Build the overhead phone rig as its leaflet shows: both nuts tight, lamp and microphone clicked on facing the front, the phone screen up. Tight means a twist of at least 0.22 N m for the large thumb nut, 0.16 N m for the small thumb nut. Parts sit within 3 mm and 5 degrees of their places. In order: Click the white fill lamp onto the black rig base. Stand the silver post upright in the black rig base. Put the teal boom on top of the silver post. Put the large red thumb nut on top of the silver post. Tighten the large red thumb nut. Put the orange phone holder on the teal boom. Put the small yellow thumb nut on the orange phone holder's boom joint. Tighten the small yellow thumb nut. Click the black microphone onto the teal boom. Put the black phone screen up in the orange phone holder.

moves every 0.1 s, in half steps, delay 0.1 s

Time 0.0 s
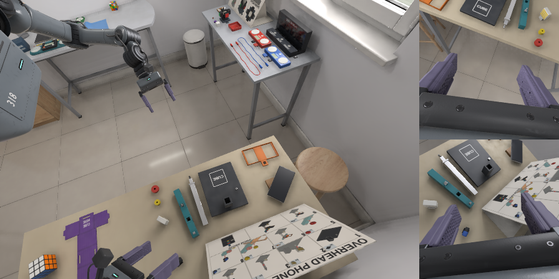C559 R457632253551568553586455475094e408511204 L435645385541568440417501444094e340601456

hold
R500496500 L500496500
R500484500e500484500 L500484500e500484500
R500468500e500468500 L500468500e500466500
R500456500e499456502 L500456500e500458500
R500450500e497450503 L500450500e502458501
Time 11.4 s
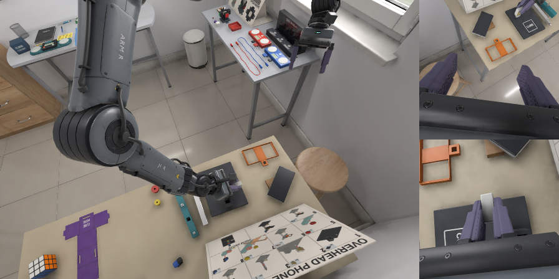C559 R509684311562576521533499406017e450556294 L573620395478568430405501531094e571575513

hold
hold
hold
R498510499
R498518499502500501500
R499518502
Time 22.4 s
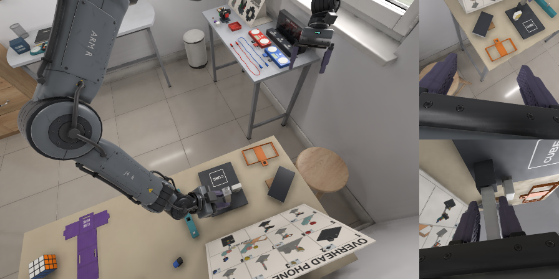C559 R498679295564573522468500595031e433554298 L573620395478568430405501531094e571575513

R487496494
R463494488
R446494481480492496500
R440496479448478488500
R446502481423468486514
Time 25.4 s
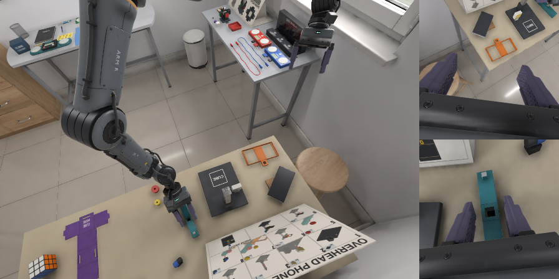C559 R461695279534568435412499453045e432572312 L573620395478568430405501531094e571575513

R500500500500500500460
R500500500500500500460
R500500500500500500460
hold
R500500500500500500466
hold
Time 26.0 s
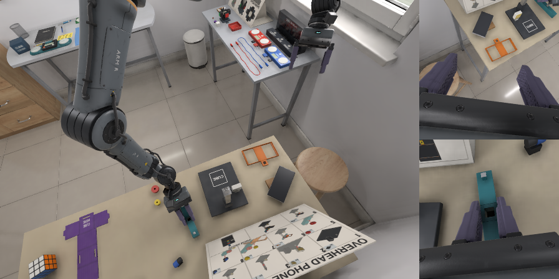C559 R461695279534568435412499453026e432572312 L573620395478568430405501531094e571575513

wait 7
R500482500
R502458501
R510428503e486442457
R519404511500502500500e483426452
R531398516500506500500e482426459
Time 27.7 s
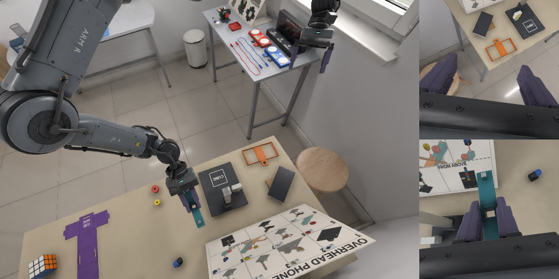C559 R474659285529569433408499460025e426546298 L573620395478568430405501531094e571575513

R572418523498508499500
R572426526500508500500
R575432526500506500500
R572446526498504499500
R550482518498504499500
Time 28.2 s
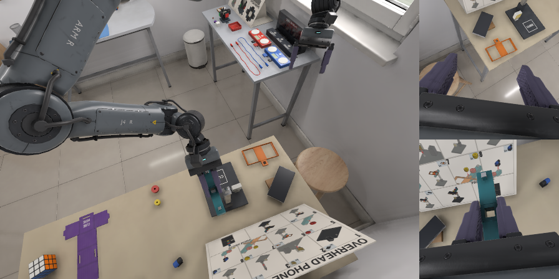C559 R493636292524569431406499467025e428545296 L573620395478568430405501531094e571576513

R525514508
R508516499
hold
hold
R500512500
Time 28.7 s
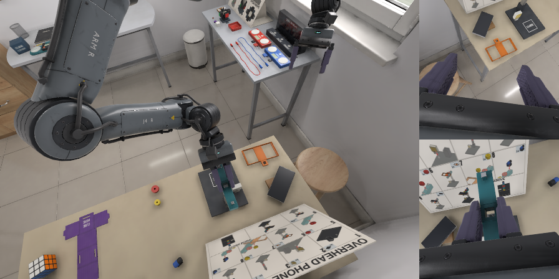C559 R500635294523568430405500469025e434554297 L573620395478568430405501531094e571575513

R503524500e507502498
R503528500
R502526501
R499522502
R502514501
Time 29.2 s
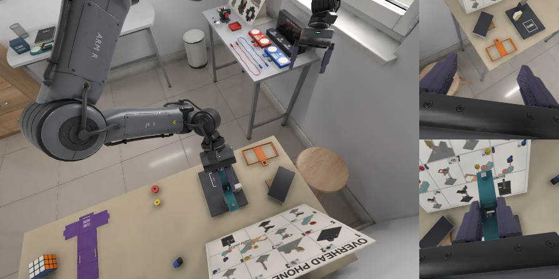C559 R500641294523568430405500469025e435555298 L573620395478568430405501531094e571575513

R503506500
hold
hold
R499504502
R499508502
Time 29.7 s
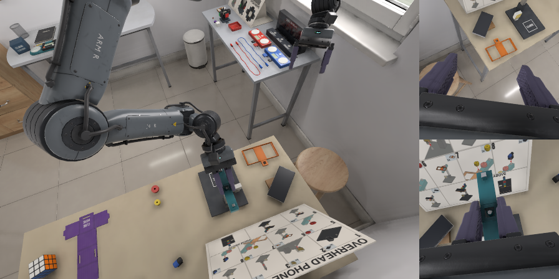C559 R501643294523568430405500469025e435556298 L573620395478568430405501531094e571575513

R500516500
R500520500
R500516503
R500512503
hold
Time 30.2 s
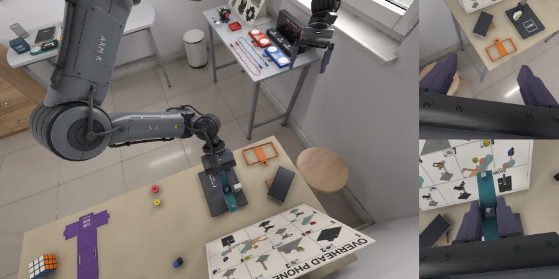C559 R501647294523568430405500469025e436558299 L573620395478568430405501531094e571575513

hold
hold
R499508502500500500515
R499508502500500500512
hold
hold
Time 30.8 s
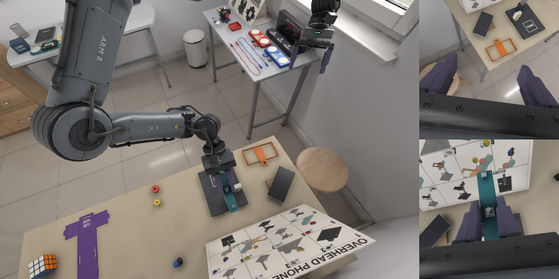C559 R501647294523568430405500469025e436558299 L573620395478568430405501531094e571575513

R500504500501500498500
hold
R498488506
R496470517
R475460524502498504516
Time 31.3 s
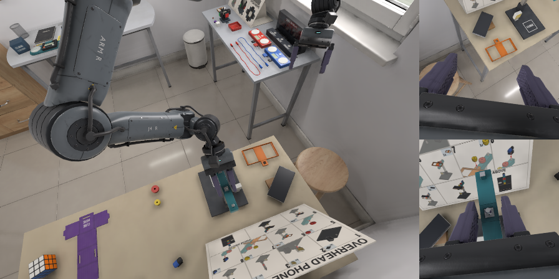C559 R500647295523568431405500469037e435557299 L573620395478568430405501531094e571575513

R441458524504492511500
R414474519507484519500
R401500516512476526500
R394518518517472530500
R390528520522468533500
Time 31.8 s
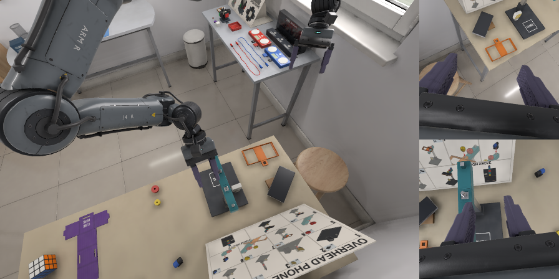C559 R484640301521575438410490458053e426544296 L573620395478568430405501531094e571575513

R388532522524464533500
R387536521524462530500
R388542519525462529500
R395550520527460527500
R404558519526460525500
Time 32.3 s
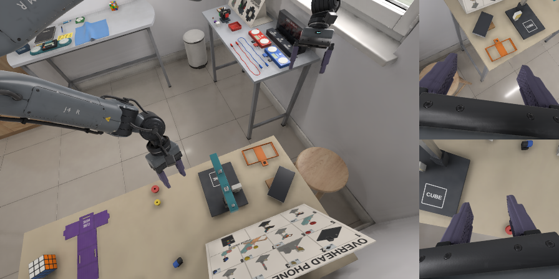C559 R454650306514591461435479427053e418521296 L573620395478568430405501531094e571575513

R411566520526460522500
R421574517526458519500
R430582515527458517500
R441588511524462515500
R450596513521470509500
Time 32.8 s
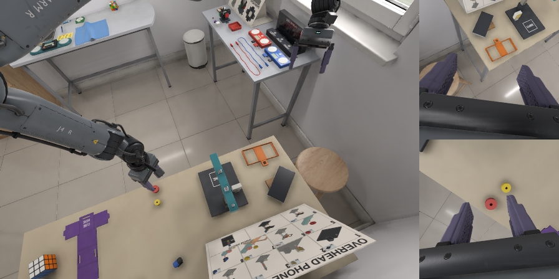C559 R430669311506599488472490404053e419527296 L573620395478568430405501531094e571575513

R460592514513480506500e522584511
R472570508506490502500e522568511
R487542500
R493516499
hold
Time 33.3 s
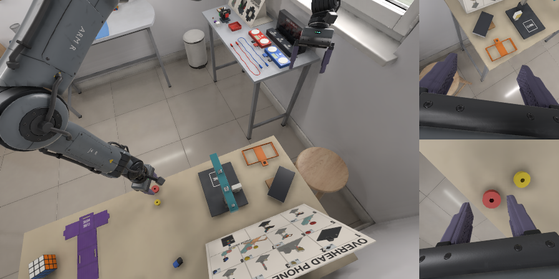C559 R421690314502600500489500401053e424545298 L573620395478568430405501531094e571575513

R500500500
hold
R500504500
R498510499
R497522497
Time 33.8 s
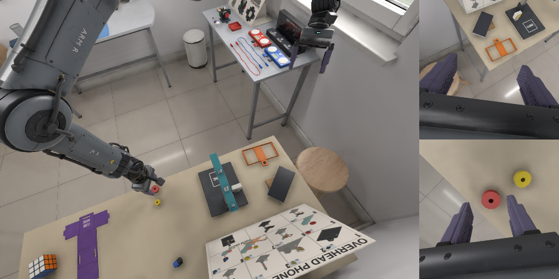C559 R420691314502600500489500401053e424546299 L573620395478568430405501531094e571575513

R497534495
R495538496
R497530497
R500516497
R500506497
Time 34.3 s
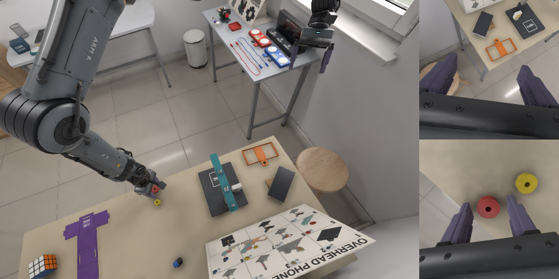C559 R419699313502600500489500401053e426554301 L573620395478568430405501531094e571575513

hold
hold
R500500500502500501460
R500500500502500501460
R501500498500500500460
hold
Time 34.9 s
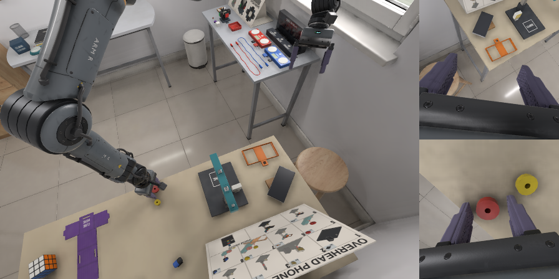C559 R419699313501600500488501401053e426555302 L573620395478568430405501531094e571575513

hold
R500498500500500500460
hold
hold
hold
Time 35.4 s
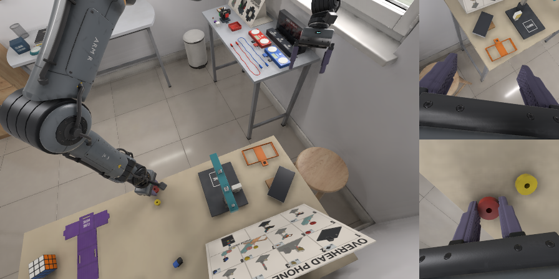C559 R419699312502600500488500401030e426554302 L573620395478568430405501531094e571575513

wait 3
R506476499
R517450496500496500500
R546432486500486500500
R578426481500474500500
R595426480500460500500
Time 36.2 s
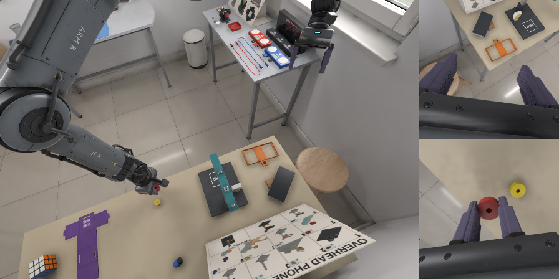C559 R426688311501600500496500400030e425545298 L573620395478568430405501531094e571575513

R596432481500448500500
R595434483502442501500
R596436484502442501500
R599436484500442500500
R598434485500442500500
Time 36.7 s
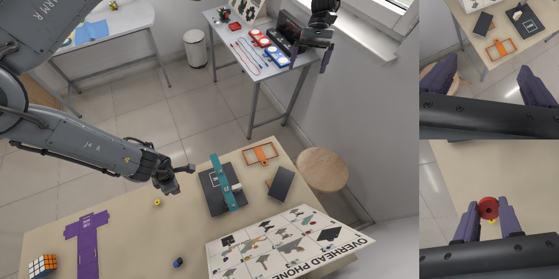C559 R453669306501600500545500411030e424530294 L573620395478568430405501531094e571575513

R596434481500442500500
R596434475500442500500
R596430478502444501500
R601428482502446501500
R602432481500454500500
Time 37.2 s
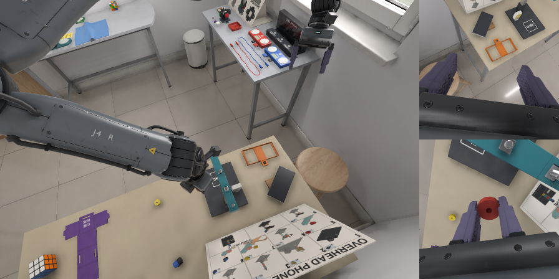C559 R479649300501600501586500448030e426526292 L573620395478568430405501531094e571575513

R595440480500466500500
R571470486500482500500
R542500493
R517508498
R503504500500500500500
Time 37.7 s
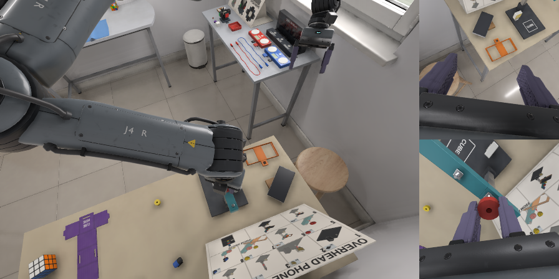C559 R498640296501600501595500468030e436531289 L573620395478568430405501531094e571575513

hold
hold
R499504502
R497510503
R497514503
R497516503
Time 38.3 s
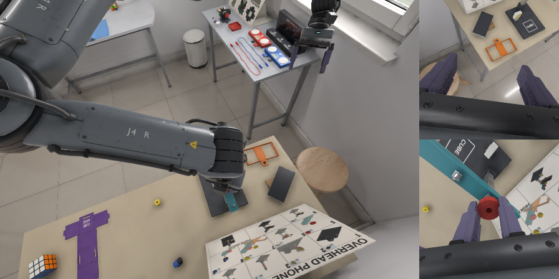C559 R498641296501600501595500468030e437532289 L573620395478568430405501531094e571575513

R499514502
R500510500
hold
R499504502
hold
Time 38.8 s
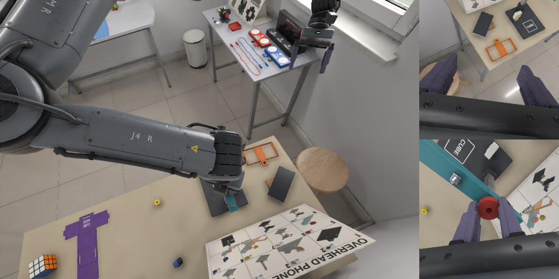C559 R498644297501600501595500468030e437533289 L573620395478568430405501531094e571575513

hold
R499504502500550500500
R500504500500600500500e506502499
R500504500502616501500
R500504500500618500500
R499502502499618502500
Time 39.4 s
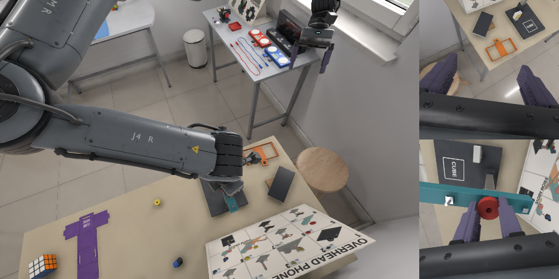C559 R499644297501600501551500414030e438533289 L573620395478568430405501531094e571575513

R499502502500618500500
R500504500500620500500
R500504500500620500500
R500504500500620500500
R498502499500618500500
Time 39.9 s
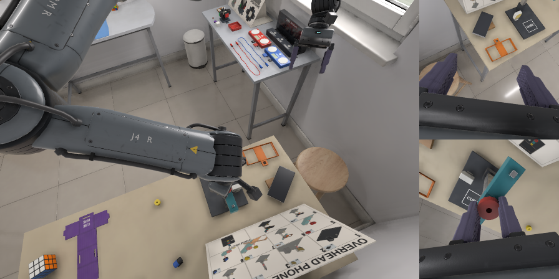C559 R499644297502600499445500417030e437534289 L573620395478568430405501531094e571575513

R497502500500618500500e503500500
R497504500500620500500
R497504500500620500500
R497504500500618503500
R498504499500618503500
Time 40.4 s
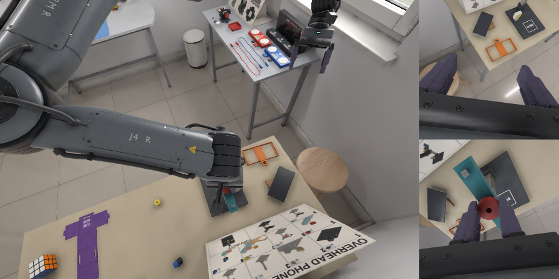C559 R499644296501600499401501513030e436534289 L573620395478568430405501531094e571576513

R497502500500620500500
R497502500500620500500
R497504500500618503500
R497504500500618503500
R497504500500618500500e503500500
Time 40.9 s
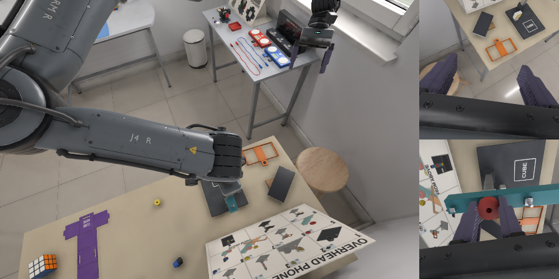C559 R499644296499600500470500595030e436536290 L573620395478568430405501531094e571576513

R499504502500618500500
R499504502500618500500
R499504502500618500500
R499504502502610501514
R500504500502570501511
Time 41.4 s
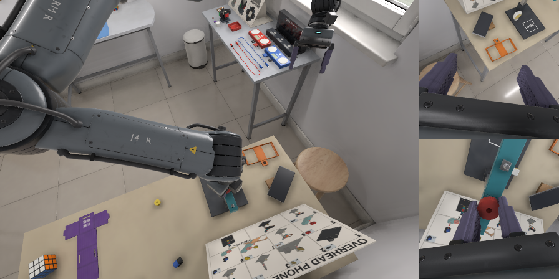C559 R498644296499600501572500570030e436536290 L573620395478568430405501531094e571576513

R499504502
R499504502500504500500
hold
hold
hold
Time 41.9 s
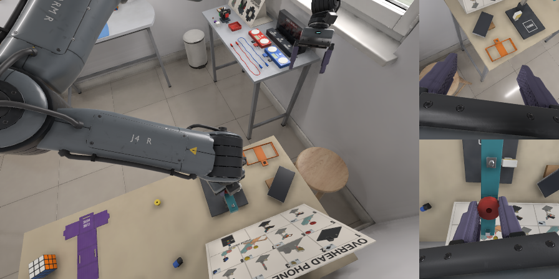C559 R498645296499600501585500553037e436537290 L573620395478568430405501531094e571576513

hold
R500500500500492500500
R500500500500450500500
R500500500500406500500
R498500499500388500500
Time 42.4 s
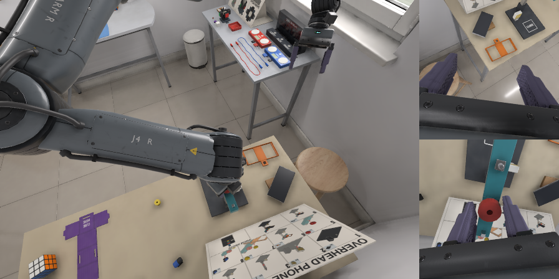C559 R498645296499600501567500574041e436537290 L573620395478568430405501531094e571576513

R498500499500384500500
R498500499500382500500
R500498500500382500500
R500498500500382500500e504488495
R500500500500382500500
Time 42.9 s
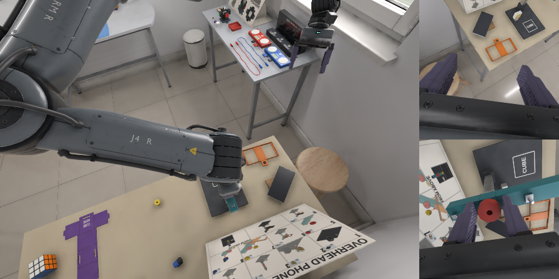C559 R499645296499600500463500593041e436536290 L573620395478568430405501531094e571576513

R500500500500384500500
R499500502500384500500
R499500502500384500500
R500500500500382500500
R503500500500382500500
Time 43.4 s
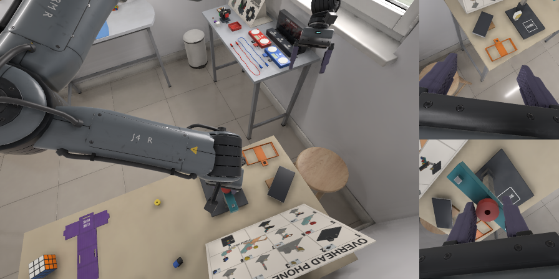C559 R499645296500600499400500508041e437535289 L573620395478568430405501531094e571576513

R503500500500382500500
R500500500500382500500
R498500499501384498500
R500500500501384498500
R500500500500382500500
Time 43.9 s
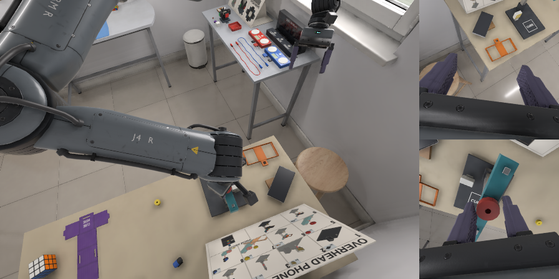C559 R499645297501600500450500414041e437535289 L573620395478568430405501531094e571576513

R502500501500382500500
R500500500500384500500
R500498500500382500500
R500498500500390500500e503492497
R498500499500432500500
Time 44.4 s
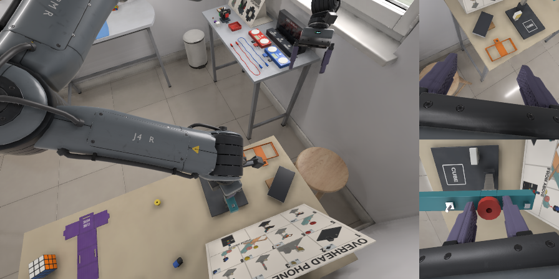C559 R498645297501600501556500417041e438534289 L573620395478568430405501531094e571576513

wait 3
R500500500500500500460
R500500500500500500460
R500500503500500500460
hold
R500500500
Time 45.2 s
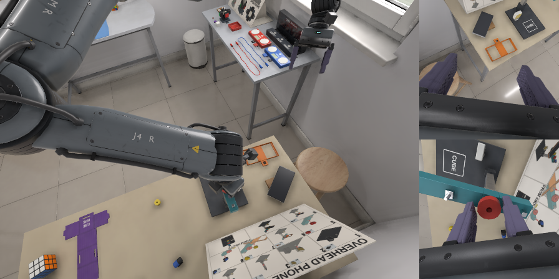C559 R498645297501600501571500430041e438534289 L573620395478568430405501531094e571576513

R500500500500500500467
R500500500500508500500
R500500500500550500500
R500500500500594500500
R500500500500614500500
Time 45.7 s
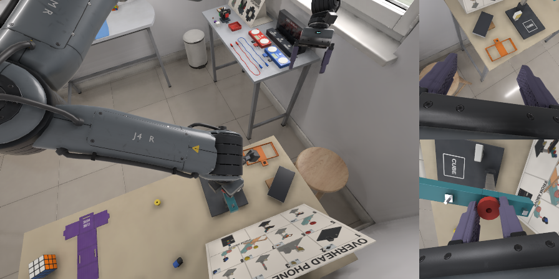C559 R498645297501600501559500419032e438534289 L573620395478568430405501531094e571576513

R500500500500616500500
R500500500500616500500
R500502500500618500500
R501500498500618500500
R501500498499618502500
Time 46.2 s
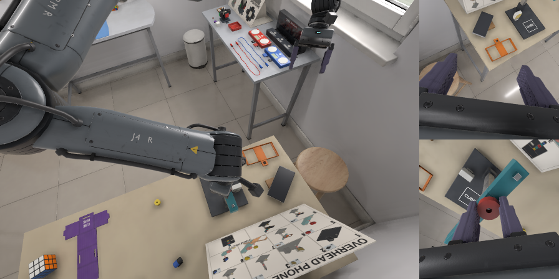C559 R499645297502600500454501411032e437535289 L573620395478568430405501531094e571576513

R500500500499618502500e504498498
R500500500499616502500
R498502499500618500500
R498502499500618500500
R498502499499618502500
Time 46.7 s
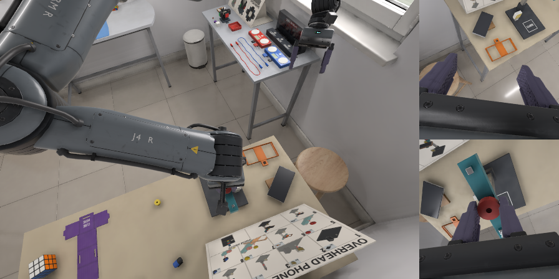C559 R500645296501600499400501503032e437535289 L573620395478568430405501531094e571576513

R500500500500616503500
R498500499502618501500
R498500499500618500500
R497502500500618500500
R497502500502616501500
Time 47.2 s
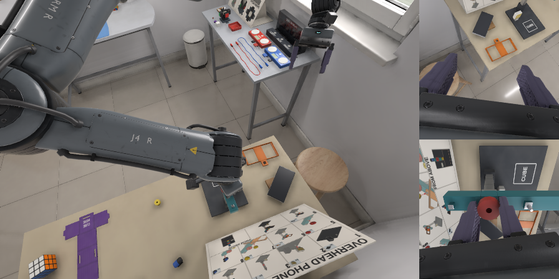C559 R499645296499600499460500592032e436536290 L573620395478568430405501531094e571576513

R497502500502616501500
R497502500500616500500e501496498
R499502502500618500500
R499502502502610501514
R499502502500568500510
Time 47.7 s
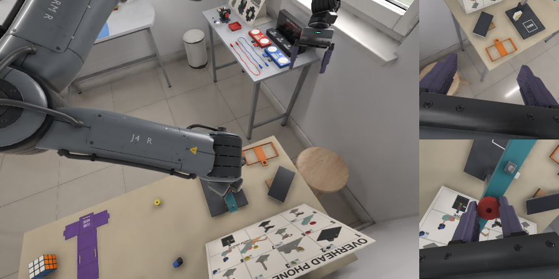C559 R498645296499600501565500576032e436536290 L573620395478568430405501531094e571575513

R499502502500524500500
hold
hold
hold
R501500498500490500500
